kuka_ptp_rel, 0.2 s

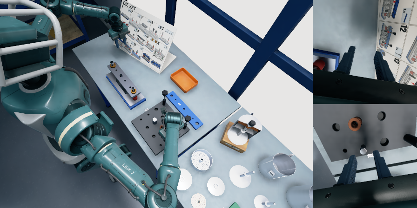R joints 110 87 -126 126 -99 76 -44, 325 -366 938, 1 1 -100, 99 -11 1, 34. L joints 98 45 -109 86 96 -77 -57, 520 264 968, 0 0 -100, 99 -11 0, 40. Torso joints 443. Base. Camera 74 -530 1808, 33 34 -88, 73 -68 1

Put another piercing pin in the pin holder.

R: PTP_REL {A1 -1.04, A2 -0.28, A3 -0.52, A4 0.01, A5 -0.94, A6 -1.27, A7 0.49}
